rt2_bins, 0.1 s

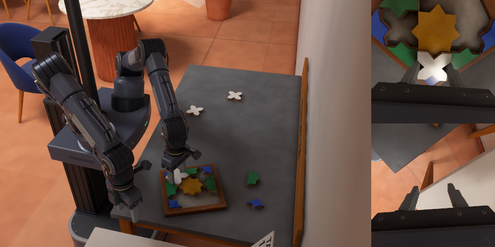R 359 -490 129, 0 1 -100, 90 -44 0, 60. L 422 -221 41, 0 0 -100, -33 -94 0, 55. Base. Camera 783 -1139 1044, -26 75 -61, 95 31 -3

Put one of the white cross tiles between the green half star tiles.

0 128 128 128 128 128 128 116 128 128 128 128 126 130 154 128 128 128
